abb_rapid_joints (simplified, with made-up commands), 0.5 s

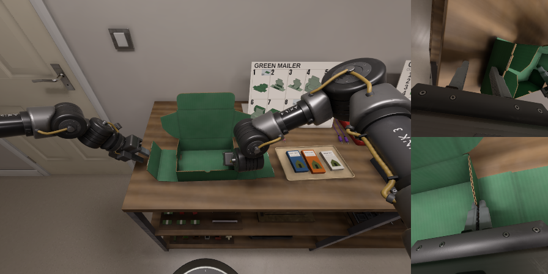R joints 92 11 -126 112 -59 -45 5, 535 -114 34, 57 4 -82, 6 -100 -1, 2. L joints 87 50 -113 104 -38 2 -33, 525 238 52, 17 -48 -86, 5 -87 49, 43. Torso joints 793. Base. Head 0 49. Camera 126 1 626, 66 0 -75, 0 -100 0
T_ROB_R: MoveAbsJ [91.9,11.2,-125.5,111.7,-58.5,-45.3,4.6], v10, fine, tool0;
T_ROB_R: g_MoveTo 2.4;
T_ROB_L: MoveAbsJ [87.5,50.0,-112.7,104.4,-37.7,2.3,-32.6], v10, fine, tool0;
T_ROB_L: g_MoveTo 42.9;
Set_torso [792.6];
Set_base [0.0,0.0,0.0];
Set_head [0.1,48.6];

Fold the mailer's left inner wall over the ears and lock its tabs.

T_ROB_R: MoveAbsJ [91.3,10.5,-125.9,111.2,-58.5,-46.8,4.7], v10, fine, tool0;
T_ROB_R: g_MoveTo 0.3;
T_ROB_L: MoveAbsJ [85.8,49.4,-111.0,112.7,-33.8,-15.2,-28.4], v80, fine, tool0;
T_ROB_L: g_MoveTo 43.3;
